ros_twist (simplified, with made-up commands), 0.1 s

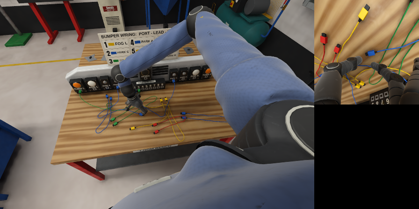R 662 -226 937, -1 -21 -98, 94 35 -8, 76, tips 0 -24 177, 15 126 155, -15 23 178. Base. Head -30 53. Camera 123 -44 1748, 52 -31 -80, -51 -86 0

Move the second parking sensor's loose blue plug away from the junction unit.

twist: {linear: {x: 0.033, y: -0.009, z: 0.008}, angular: {x: 0.01, y: 0.01, z: 0.26}}
gripper: {position: 0.076}
thumb: {thumb_x: 0.000, thumb_y: 0.000, thumb_z: 0.000}
index: {index_x: 0.000, index_y: 0.000, index_z: 0.000}
middle: {middle_x: 0.000, middle_y: 0.000, middle_z: 0.000}
cmd_vel: {linear: {x: 0.000, y: 0.000}, angular: {z: 0.00}}
head: {pan: 0.00, tilt: 0.00}
